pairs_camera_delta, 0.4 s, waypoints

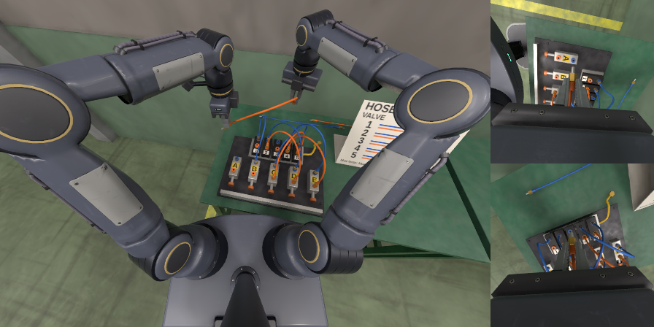R 184 -239 609, 6 40 91, 88 40 -23, 10. L -62 -139 555, 3 50 87, 12 -86 49, 10. Base. Head 0 60. Camera 716, 0 -50 -87

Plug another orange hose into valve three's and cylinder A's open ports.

R: position x=-18 y=+49 z=-2 rotation rx=-16.1 ry=-12.5 rz=-9.8 grip=-10 | L: position x=+8 y=+54 z=-17 rotation rx=-2.1 ry=+11.8 rz=-1.3 grip=-10 | base forward=+0 left=+0 turn_left=+0.0
